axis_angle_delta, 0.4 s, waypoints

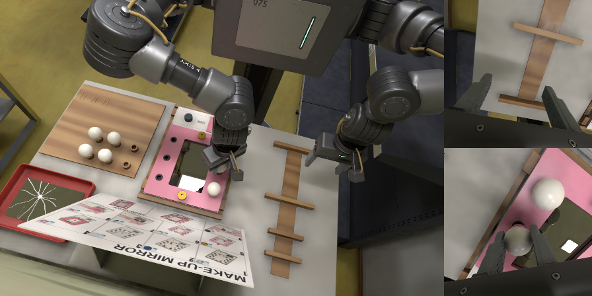R 458 -74 67, 0 0 -100, 67 -74 0, 35. L 420 201 132, 0 0 -100, -5 -100 0, 74. Base. Camera 779 -81 767, -48 0 -88, -18 98 10

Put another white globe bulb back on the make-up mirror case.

right position: 0.0 0.0 -0.8; rotation: -0.34 -0.25 -0.91 0.1; gripper: 2.9
base: 0.0 0.0 0.0
